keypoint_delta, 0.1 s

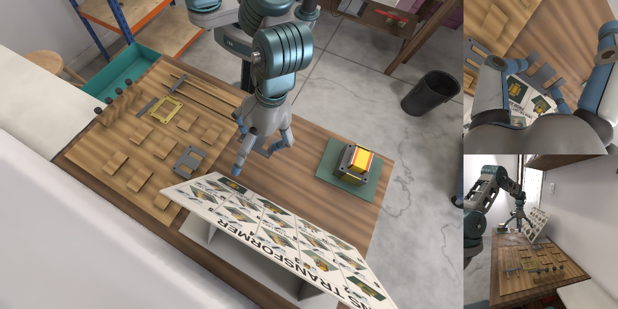R 75 492 278, 0 100 0, 84 0 -55, 72, tips 0 -45 158, 119 0 142, 0 45 158, -115 0 144. Base. Camera 617, 1 91 42, 100 -1 0

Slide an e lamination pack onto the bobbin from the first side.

R560495486503500474496500527t500533488i500500500m500450475r500500500 B500500500
